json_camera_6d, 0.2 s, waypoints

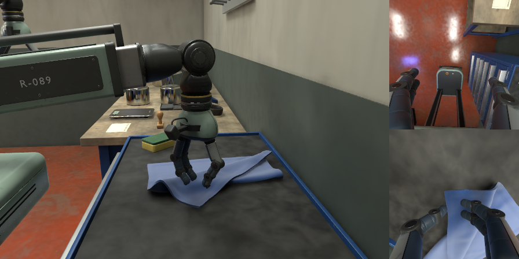R 6 100 647, 2 96 29, -81 -16 57, 24, tips 0 -22 146, 12 20 147, -12 20 146. L -563 -197 1022, 2 96 29, 100 -3 4, 126, tips 0 75 145, 12 -74 147, -12 -74 147. Camera 335, -2 -96 -29
{"right": {"position": [0.006, 0.100, 0.647], "rotation": [-0.586, 0.245, -0.772, -0.810, -0.155, 0.565], "gripper": 0.024, "thumb": [0.000, -0.022, 0.146], "index": [0.012, 0.020, 0.147], "middle": [-0.012, 0.020, 0.146]}, "left": {"position": [-0.563, -0.197, 1.022], "rotation": [-0.045, -0.285, 0.958, 0.999, -0.027, 0.038], "gripper": 0.126, "thumb": [0.000, 0.075, 0.145], "index": [0.012, -0.074, 0.147], "middle": [-0.012, -0.074, 0.147]}}

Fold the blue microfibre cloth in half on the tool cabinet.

{"right": {"position": [-0.001, 0.106, 0.639], "rotation": [-0.562, 0.241, -0.792, -0.827, -0.145, 0.543], "gripper": 0.024, "thumb": [0.000, -0.022, 0.146], "index": [0.012, 0.020, 0.147], "middle": [-0.012, 0.020, 0.146]}, "left": {"position": [-0.562, -0.197, 1.023], "rotation": [-0.045, -0.285, 0.958, 0.999, -0.028, 0.038], "gripper": 0.126, "thumb": [0.000, 0.075, 0.145], "index": [0.012, -0.074, 0.147], "middle": [-0.012, -0.074, 0.147]}}
